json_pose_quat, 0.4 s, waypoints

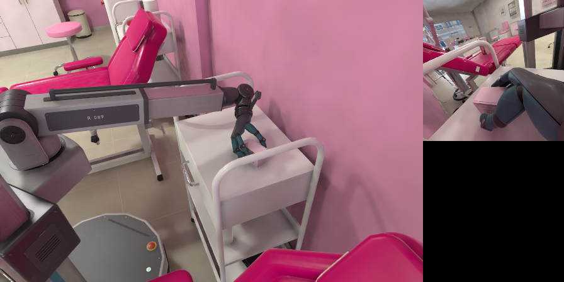R 405 -586 805, -37 -75 -55, -90 44 0, 62, tips 15 8 122, 21 85 123, 4 85 123, -12 87 120, -27 88 105. Camera -300 -795 1453, 68 36 -63, 42 -90 -7
{"arm": {"position": [0.405, -0.586, 0.805], "rotation": [0.404, 0.463, -0.747, 0.253], "gripper": 0.062, "thumb": [0.015, 0.008, 0.122], "index": [0.021, 0.085, 0.123], "middle": [0.004, 0.085, 0.123], "ring": [-0.012, 0.087, 0.120], "little": [-0.027, 0.088, 0.105]}}

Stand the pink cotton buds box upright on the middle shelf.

{"arm": {"gripper": 0.050, "thumb": [0.015, 0.012, 0.122], "index": [0.021, 0.077, 0.123], "middle": [0.004, 0.077, 0.123], "ring": [-0.012, 0.081, 0.120], "little": [-0.027, 0.085, 0.105]}}
